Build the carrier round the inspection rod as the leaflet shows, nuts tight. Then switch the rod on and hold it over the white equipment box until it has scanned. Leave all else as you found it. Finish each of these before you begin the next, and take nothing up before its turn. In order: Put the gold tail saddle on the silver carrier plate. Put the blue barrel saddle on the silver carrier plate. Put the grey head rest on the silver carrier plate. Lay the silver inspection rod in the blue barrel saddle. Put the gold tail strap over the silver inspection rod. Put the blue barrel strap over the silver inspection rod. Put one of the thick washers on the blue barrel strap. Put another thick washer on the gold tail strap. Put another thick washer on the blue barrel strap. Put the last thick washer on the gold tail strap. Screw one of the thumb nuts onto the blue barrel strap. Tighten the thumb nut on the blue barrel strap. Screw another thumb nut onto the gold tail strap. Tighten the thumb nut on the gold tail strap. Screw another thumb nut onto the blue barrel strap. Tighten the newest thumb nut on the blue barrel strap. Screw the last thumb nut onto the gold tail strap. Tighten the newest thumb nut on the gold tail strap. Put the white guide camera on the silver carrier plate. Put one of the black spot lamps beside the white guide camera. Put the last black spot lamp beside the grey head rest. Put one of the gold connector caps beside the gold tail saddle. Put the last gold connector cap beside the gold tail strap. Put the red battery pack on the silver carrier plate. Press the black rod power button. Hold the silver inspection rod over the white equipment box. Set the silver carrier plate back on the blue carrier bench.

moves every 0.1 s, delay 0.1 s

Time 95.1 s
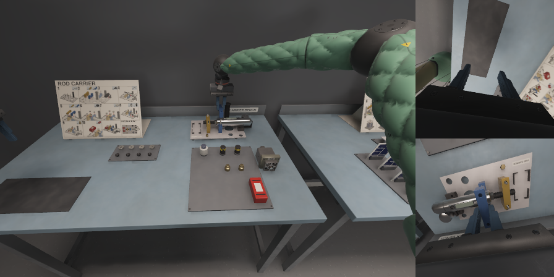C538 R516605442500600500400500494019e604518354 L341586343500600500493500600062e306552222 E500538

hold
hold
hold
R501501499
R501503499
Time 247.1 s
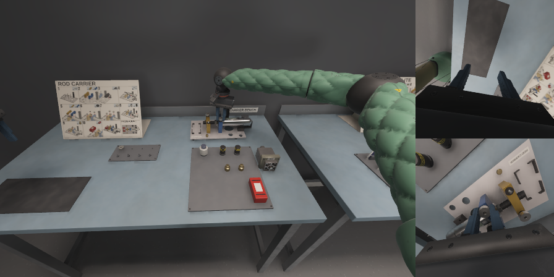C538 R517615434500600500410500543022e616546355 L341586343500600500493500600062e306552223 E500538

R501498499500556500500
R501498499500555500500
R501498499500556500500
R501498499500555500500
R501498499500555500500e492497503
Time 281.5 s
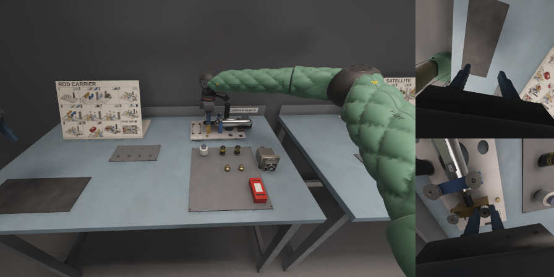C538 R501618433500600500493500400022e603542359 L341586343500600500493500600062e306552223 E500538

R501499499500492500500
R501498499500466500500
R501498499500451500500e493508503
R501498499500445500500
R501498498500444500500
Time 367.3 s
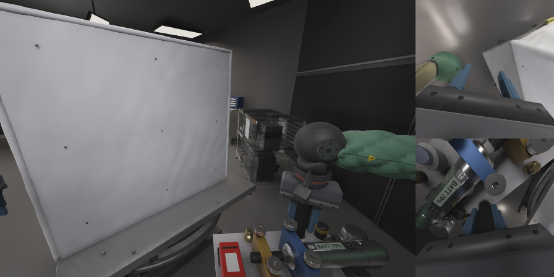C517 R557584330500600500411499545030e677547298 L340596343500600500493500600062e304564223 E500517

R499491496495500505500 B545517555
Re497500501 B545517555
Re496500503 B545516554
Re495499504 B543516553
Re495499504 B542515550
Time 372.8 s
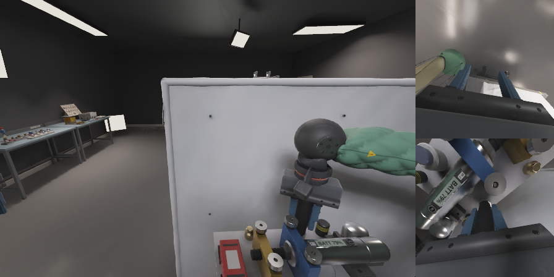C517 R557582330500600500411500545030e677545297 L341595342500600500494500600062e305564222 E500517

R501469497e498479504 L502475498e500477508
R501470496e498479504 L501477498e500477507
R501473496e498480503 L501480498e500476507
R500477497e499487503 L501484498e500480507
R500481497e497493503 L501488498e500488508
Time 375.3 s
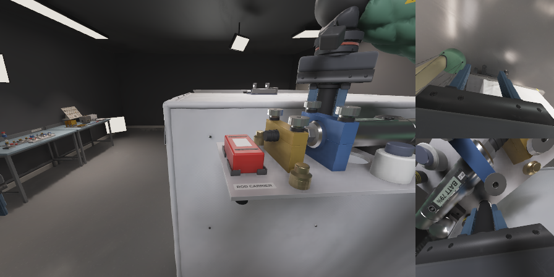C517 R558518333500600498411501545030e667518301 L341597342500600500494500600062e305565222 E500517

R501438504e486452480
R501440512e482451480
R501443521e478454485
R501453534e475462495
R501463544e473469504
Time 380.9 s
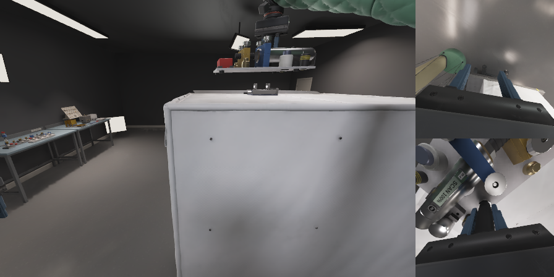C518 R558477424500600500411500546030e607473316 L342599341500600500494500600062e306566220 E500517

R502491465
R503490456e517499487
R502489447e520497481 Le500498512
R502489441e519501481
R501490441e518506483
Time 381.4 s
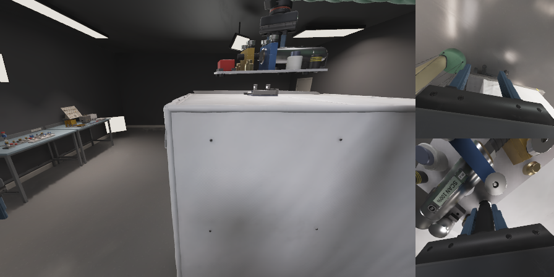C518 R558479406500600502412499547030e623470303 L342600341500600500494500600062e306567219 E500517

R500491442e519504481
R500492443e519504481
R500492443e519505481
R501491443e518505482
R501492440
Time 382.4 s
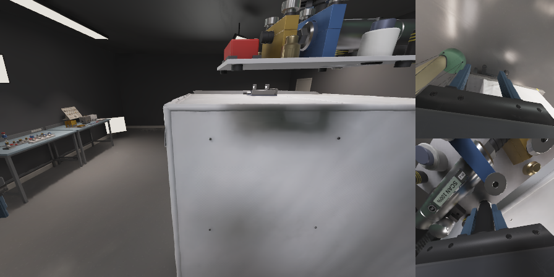C517 R558482347500600501411499546030e651472272 L341599342500600500494500600062e305567222 E500517

R501532466
R501541478e517518500
R501544487e516523511
R501546491e517531522
R502547494 Le499496504
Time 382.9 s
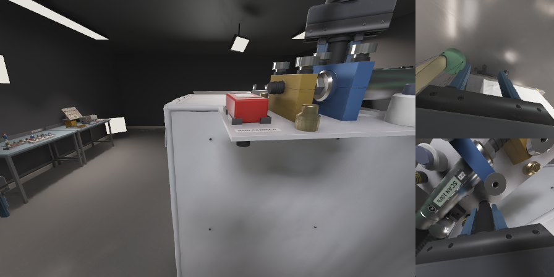C517 R558504333500600502411499546030e662483267 L341599343500600500494500600062e305567224 E500517

R501545495
R500545493
R500546493e507522515
R501547494e506520513
R501546495
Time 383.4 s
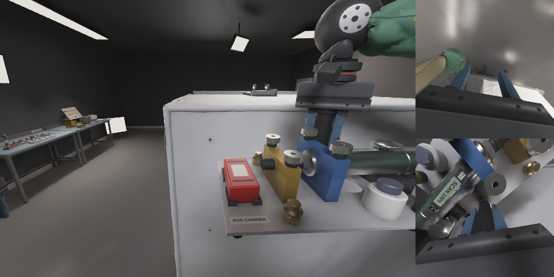C517 R558535331500600502411499547030e670496272 L341599342500600500494500600062e305567222 E500517

R501546495
R501547495e503519516
R501547495
R501546494
R501546494e499518520
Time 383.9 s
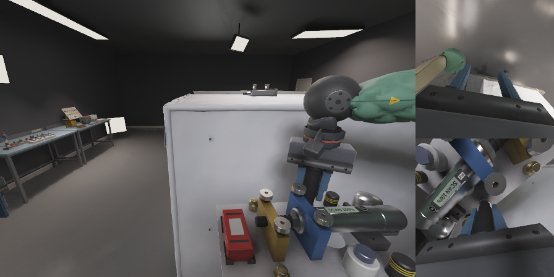C517 R558565331500600502412499547030e673505277 L341599342500600500494500600062e305567222 E500517

R501539494e497513518
R500531494e497514517
R500522494e498516514
R501513495e498513511
R501502496e498508507
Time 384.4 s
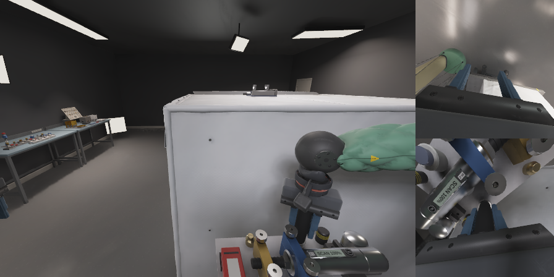C517 R558590330500600501411500546030e674512284 L341600342500600500494500600062e305567222 E500517

Re498506506
Re498505505
Re498505505
Re498505505
Re498505505
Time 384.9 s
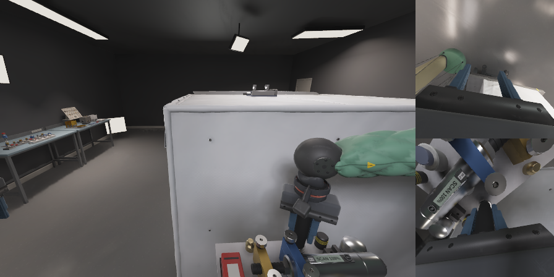C517 R558593330500600500411500546030e674513284 L341600342500600500494500600062e305567222 E500517

Re498505505 E500502
Re498505505 E500519
Re498505505 E500548
Re498505505 E500579
Re498505505 E500596
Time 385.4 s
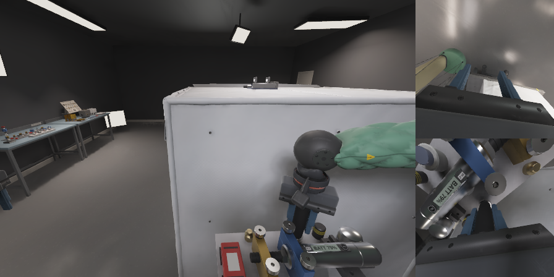C521 R558591330500600500411500546030e674512284 L341598342500600500494500600062e305565222 E500521

Re498505505 E500591
Re498505505 E500566
Re498505505
Re498505505
Re498505505
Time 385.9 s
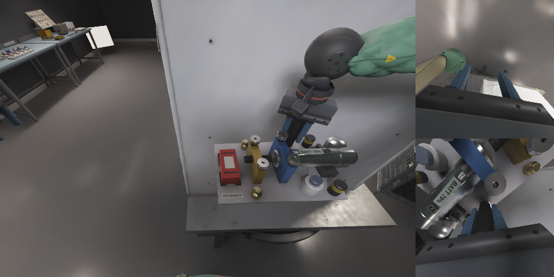C545 R558582332500600500411500546030e674502287 L341589345500600500494500600062e305556224 E500545

Re498505505
Re498505505
Re498505505
Re498505505
Re498505505 B498500498
Re498505505 B494498493
R501491495e497505504 B489496486
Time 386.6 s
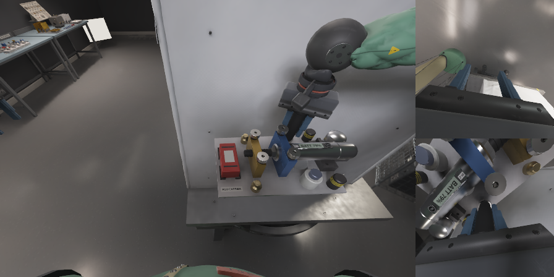C546 R558582332500600500411500546030e674502287 L341589345500600500494500600062e305556224 E500546

Re498506504 B484495479
B478494473
B472492466
B466491459
R500491496493500503500 B462490453
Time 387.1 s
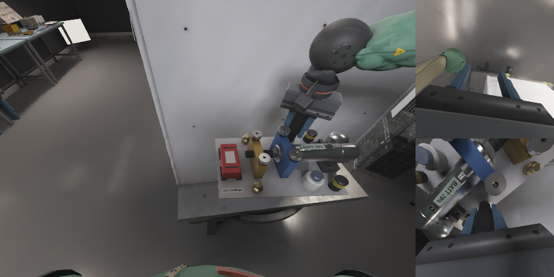C546 R559581331500600500411500546030e674503289 L342588344500600500494500600062e305556221 E500546

B457488447
B453487443
B449487437
R501491495493499503500 B446486433
B442485428
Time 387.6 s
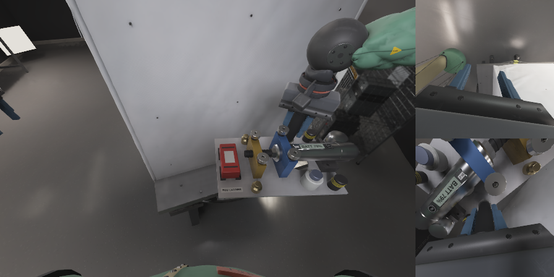C546 R559582331500600500411501546030e671502293 L341588344500600500494500600062e304556220 E500546

R500491495494500503500 B439485426
R499491497494501503500 B435485422
R499490495493500502500 B434484420
B433484418
B432484417
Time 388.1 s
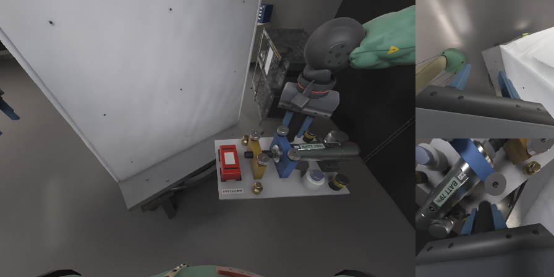C546 R558581331503600499411503546030e669501296 L341588344500600500494500600062e303556221 E500546

R498492499 B430484414
R499491497493500502500 B431484416
B430483414
R498490495494500502500 B433484418
R497491497 B432484417
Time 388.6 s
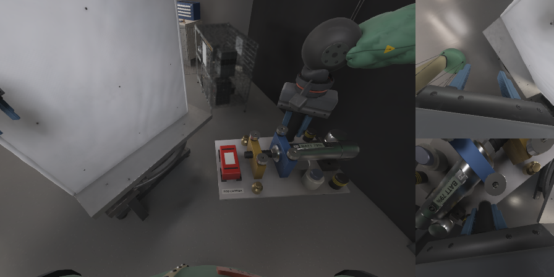C546 R558582332504600499411504546030e668500297 L341588344500600500494500600062e303556221 E500546

R496491497494500502500 B432484418
B436485422
R498491496494500502500 B439485426
R497491498 B442486429
B445487432
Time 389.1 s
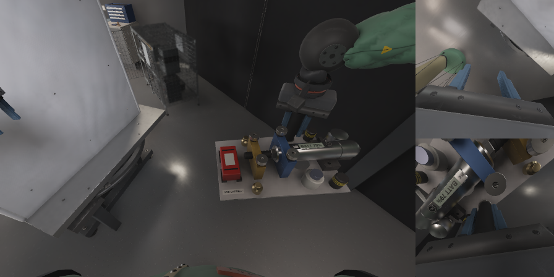C546 R558582332506600500411506546030e667499298 L341588345500600500494500600062e303556223 E500546

R496491498494500503500 B448487436
B453488443
B457489447
R497491497494500503500 B461489452
B466491459
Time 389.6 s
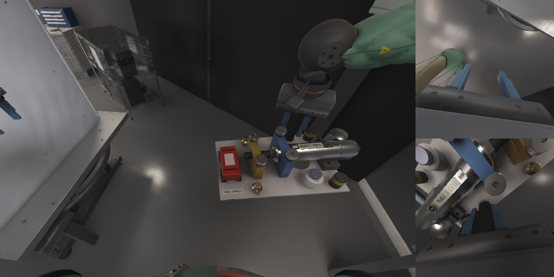C546 R558582332507600500411506546030e668499296 L341588345500600500494500600062e303556224 E500546

B471492464
R498491497494500503500 B478493472
R498491499 B483495479
R498492500494501503500 B488497486
B494498492
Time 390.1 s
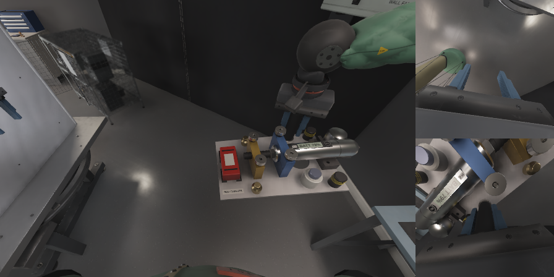C546 R558582333508600501411506546030e669498293 L341588346500600500494500600062e304556226 E500546

R498491497 B498498496
R499491496494500503500 B500496494
R500491496494500506500 B501491488
R503491495 B501485482
B501480475
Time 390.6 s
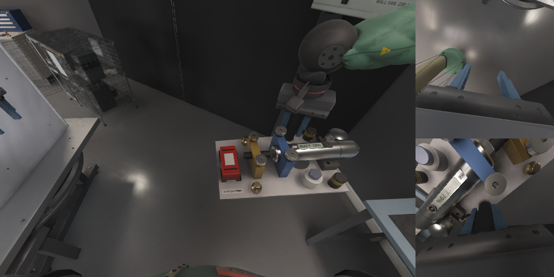C546 R559581332506600501411505546030e672499291 L342589345501600500494500600062e307556223 E500546

B501475468
B501469461
R501491497493500506500 B501466457
R497491497493500507500 B501460449
B501457445
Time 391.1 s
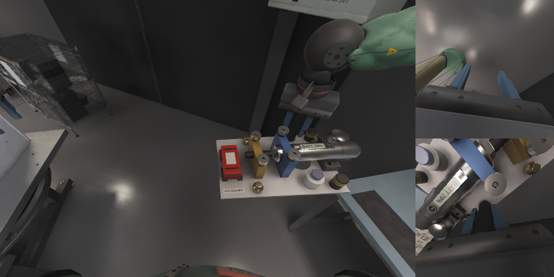C546 R559581332504600500411503546030e670501290 L342588345500600500494500600062e303556221 E500546

R500492496494500503500 B501453439
B500449434
B500446431
R503491495 B500443428
B500439422
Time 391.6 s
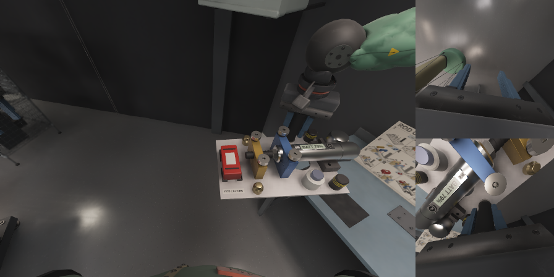C546 R559582331503600501411503546030e669502291 L342588344500600500494500600062e303556218 E500546

B499438421
R500491496493500504500 B499436418
B499435416
B499434415
R500491496494500504500 B499435417
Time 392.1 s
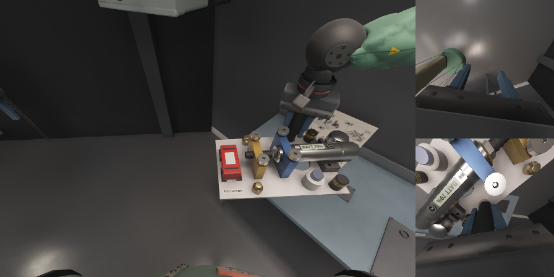C546 R559582331503600500411503546030e668502291 L341588344500600500494500600062e302556217 E500546

B499435416
R498490495494500503500 B499434415
B499434416
R501491496493500502500 L502497498 B500436418
B500438420
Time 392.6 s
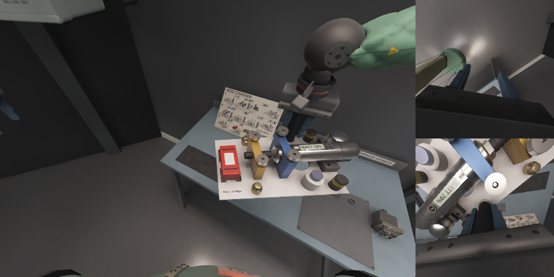C546 R559581331504600501411503546030e667501292 L341588344501600500494500600062e302556216 E500546

B499441425
R498491496494500503500 B499442426
B500445430
R498491496494500503500 B500449434
B500452437
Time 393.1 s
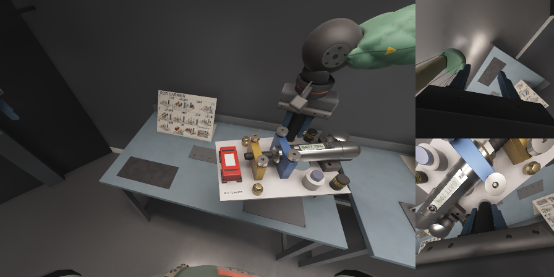C546 R558582331505600500411504546030e666500292 L341588344500600500494500600062e301556218 E500546

R498491497494500503500 B500456444
B501459449
R497491497494500502500 B501464454
B500469460
B500474466
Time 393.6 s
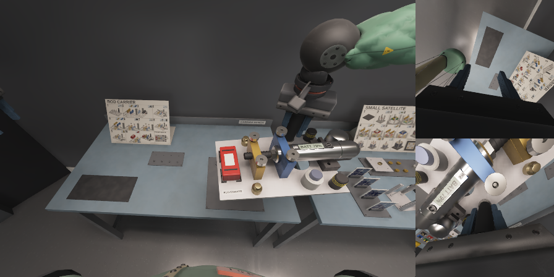C546 R558582332507600501411505546030e667500292 L341588344500600500494500600062e302556221 E500546

B501480473
B501484479
B500489487
R497491498 B500495494
hold
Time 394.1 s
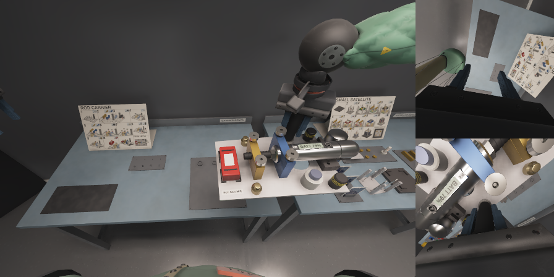C546 R558582332507600501411505546030e669499290 L340588345500600500494500600062e303556224 E500546

R497491497495500503500
hold
R499491496493500506500
hold
hold
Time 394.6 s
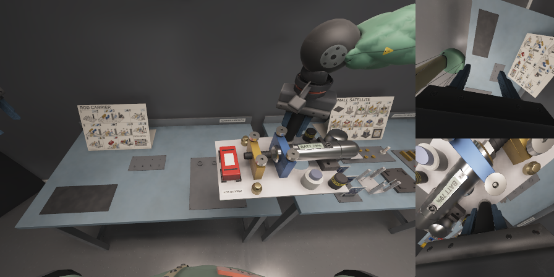C546 R558581332505600500411504545030e673500289 L341589345501600500494500600062e306556225 E500546

hold
hold
R499491497493500506500
R500491498494500501500
R500493502495500501500
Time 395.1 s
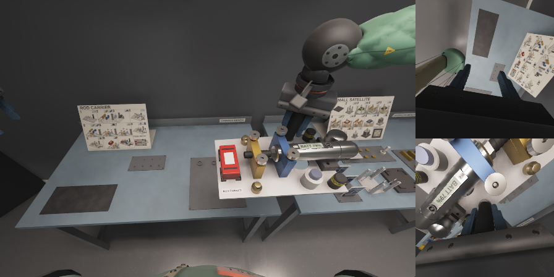C546 R558582332504600500411503546030e673501289 L341588345500600500494500600062e305556225 E500546

R497497508
R494503516e491503517
R493509525e485500525
R491513532e482503531 L502498499
R489515537e480507535
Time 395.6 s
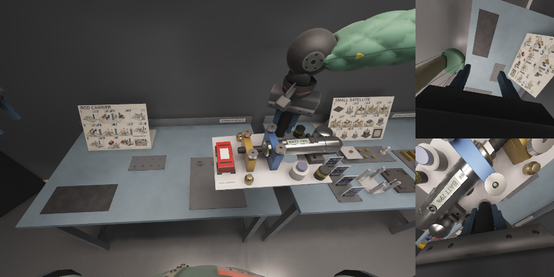C546 R556588343506600502411504546030e668500297 L341588345500600500494500600062e305556225 E500546

R488517540e478508537
R488517540493500504500e478510536
R488517539e477513536
R488517539493499505500e476515535
R488518540e474517536
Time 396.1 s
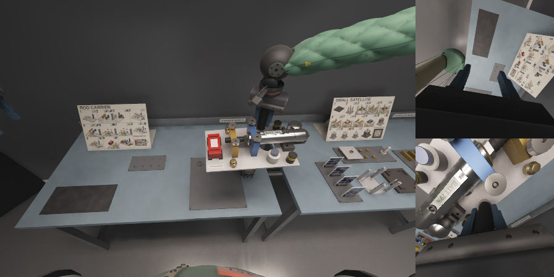C546 R549602365505600501411504546030e656502313 L341588344500600500494500600062e305556224 E500546

R488516540e475517534
R488517541e474519534
R487517541e474522533
R487517541e473525533
R487516540494500504500
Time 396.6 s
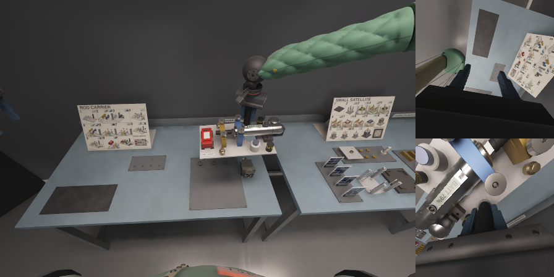C546 R542617390505600501411504545030e642508330 L341588344500600500494500600062e305556223 E500546

R487516540
R488516540
R487516541494499505500e469528528
R487516542e466529528
R487515541e466532527
